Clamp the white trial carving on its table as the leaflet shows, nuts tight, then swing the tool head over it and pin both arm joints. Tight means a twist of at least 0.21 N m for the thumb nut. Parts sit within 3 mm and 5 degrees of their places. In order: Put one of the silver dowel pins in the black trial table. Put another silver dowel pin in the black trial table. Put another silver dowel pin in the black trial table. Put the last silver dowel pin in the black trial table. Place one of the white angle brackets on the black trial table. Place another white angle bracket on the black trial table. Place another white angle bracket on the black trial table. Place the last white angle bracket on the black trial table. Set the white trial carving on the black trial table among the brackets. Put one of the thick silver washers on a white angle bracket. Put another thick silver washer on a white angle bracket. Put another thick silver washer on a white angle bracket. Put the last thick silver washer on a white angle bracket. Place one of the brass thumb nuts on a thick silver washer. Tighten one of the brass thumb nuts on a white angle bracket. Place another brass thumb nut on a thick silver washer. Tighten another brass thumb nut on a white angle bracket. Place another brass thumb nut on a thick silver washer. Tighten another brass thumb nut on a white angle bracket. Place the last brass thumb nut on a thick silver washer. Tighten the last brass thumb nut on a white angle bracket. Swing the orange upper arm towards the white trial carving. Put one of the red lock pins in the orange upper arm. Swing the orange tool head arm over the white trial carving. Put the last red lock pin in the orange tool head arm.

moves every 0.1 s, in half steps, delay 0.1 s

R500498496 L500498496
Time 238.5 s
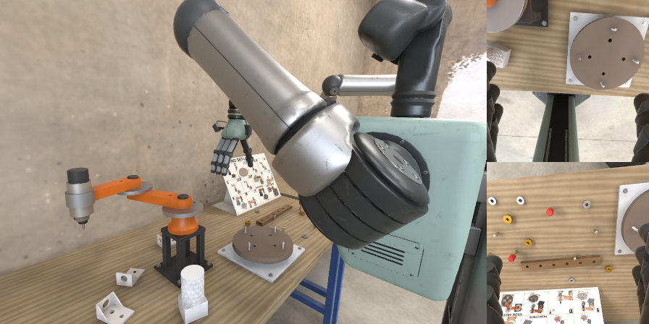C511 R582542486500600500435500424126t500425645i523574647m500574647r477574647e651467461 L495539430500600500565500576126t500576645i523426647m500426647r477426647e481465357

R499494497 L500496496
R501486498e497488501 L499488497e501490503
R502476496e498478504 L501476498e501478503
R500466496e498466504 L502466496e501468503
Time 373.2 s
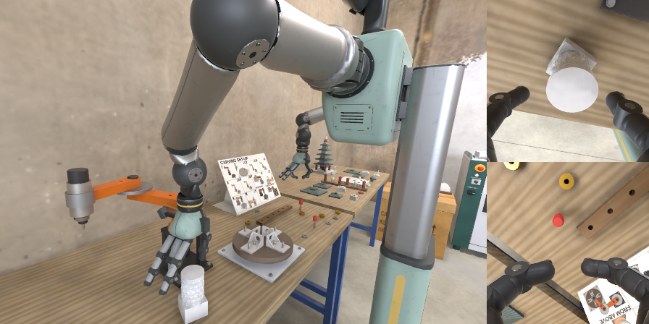C511 R579579550501600500402501481022t500479629i523601630m500519631r477602629e643477566 L471591377500600500550500586074t500547645i523398629m500455646r477398629e496474324

hold
hold
hold
L504496502
hold
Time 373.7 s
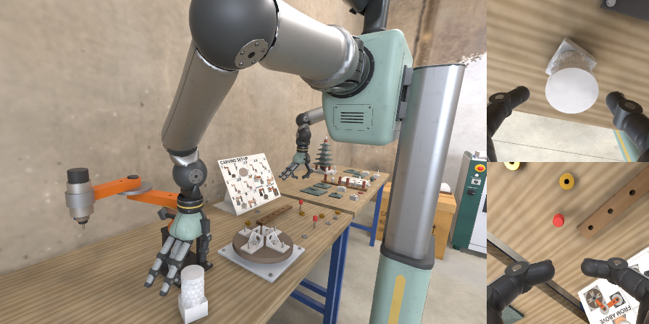C511 R579579550501600500402501481022t500479629i523601630m500519631r477602629e643477566 L471591377500600500550500586074t500547645i523398629m500455646r477398629e496474324

hold
hold
L504508500
L507520499500498500500
L507528499
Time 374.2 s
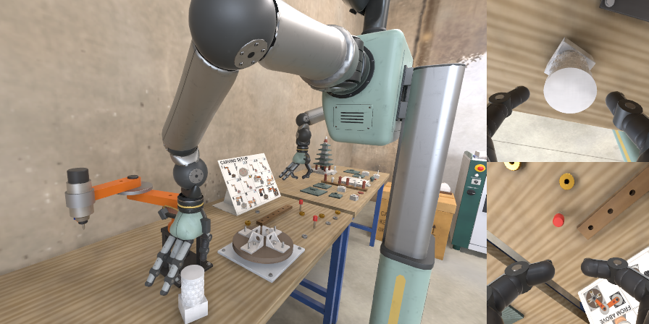C511 R579579550501600500402501481022t500479629i523601630m500519631r477602629e643477566 L471593378500600500550500587074t500547645i523398629m500455646r477398629e495474325

L504532500
L504534500
L504532500
L505526498
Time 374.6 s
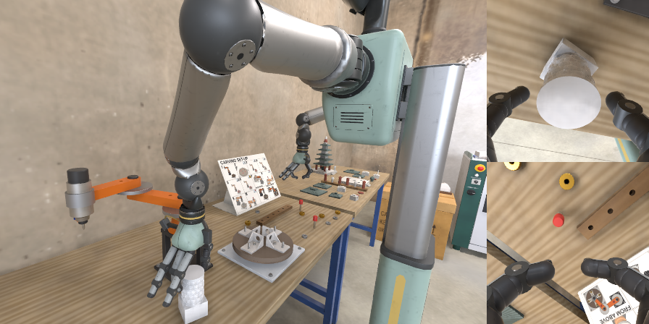C511 R579579550501600500402501481022t500479629i523601630m500519631r477602629e643477566 L472599378500600500549500587074t500547645i523398629m500455646r477398629e491475328

L503516499
hold
hold
hold
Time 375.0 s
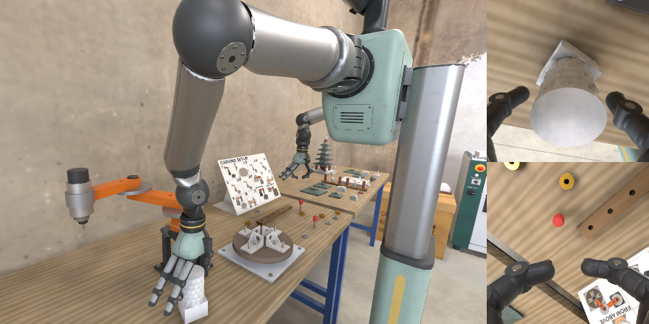C511 R579579550501600500402501481022t500479629i523601630m500519631r477602629e643477566 L472603378500600500549500587074t500547645i523398629m500455646r477398629e489475330

Lt500496500m500504500
Lt500493500m500508500
Lt500489500m500511500
Lt500488500m500512500
Lt500488500m500511500
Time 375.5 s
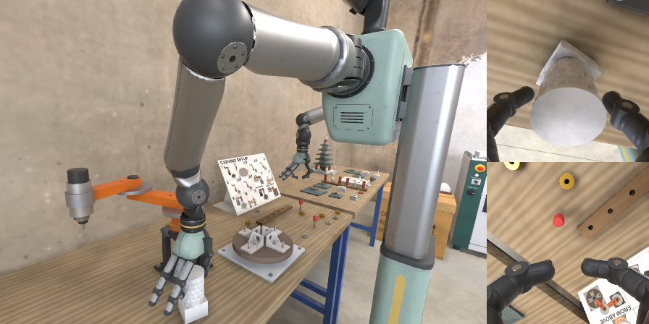C511 R579579550501600500402501481022t500479629i523601630m500519631r477602629e643477566 L472603378500600500549500587059t500540645i523398629m500463646r477398629e490475329

Lt500496500i500501501m500507500r500501501
Lt500491499i500505504m500516497r500505504
Lt500484496i500506505m500527492r500506505
Lt500482496i500506505m500529491r500506505
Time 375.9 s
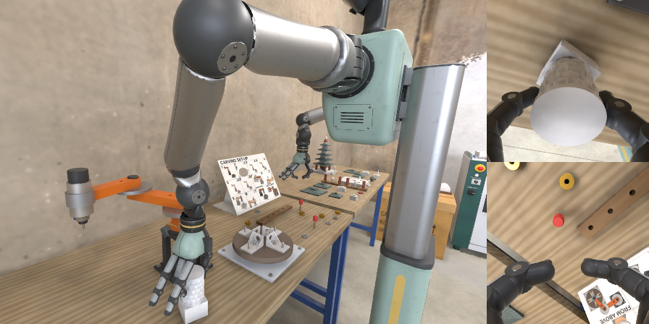C511 R579579550501600500402501481022t500479629i523601630m500519631r477602629e643477566 L472603378500600500549500587050t500535645i523401632m500468646r477401632e490475329

Lt500479494i500506505m500530490r500506505
Lt500479495i500506505r500506505
Li500507505r500507505
Li500506504m500530490r500507504
